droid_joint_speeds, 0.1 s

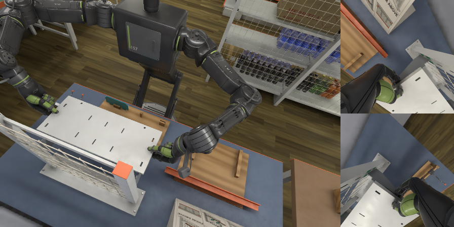R joints 100 56 -101 91 120 -68 118, 511 -179 1017, 1 92 -39, 6 -39 -92, 7, tips 15 37 124, 22 60 126, 6 59 125, -10 43 56, -22 42 51. L joints 75 60 -65 90 106 -84 119, 503 229 1015, 3 -92 -40, -4 -40 92, 7, tips 16 -35 124, 23 -58 126, 7 -57 126, -10 -43 56, -22 -41 51. Torso joints 415. Base. Camera 734 313 1632, -55 -11 -83, -36 93 11

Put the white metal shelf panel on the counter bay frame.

[-0.01, -0.04, 0.01, -0.06, 0.01, -0.01, -0.01, 1.00, 0.000, 0.000, 0.000, 0.000, 0.000, 0.000, 0.000, 0.000, 0.000, 0.000, 0.000, 0.000, 0.000, 0.000, 0.000, 0.03, -0.08, 0.00, -0.13, -0.02, -0.04, -0.04, 1.00, 0.000, 0.000, 0.000, 0.000, 0.000, 0.000, 0.000, 0.000, 0.000, 0.000, 0.000, 0.000, 0.000, 0.000, 0.000, 0.000, 0.000, 0.000, 0.00]
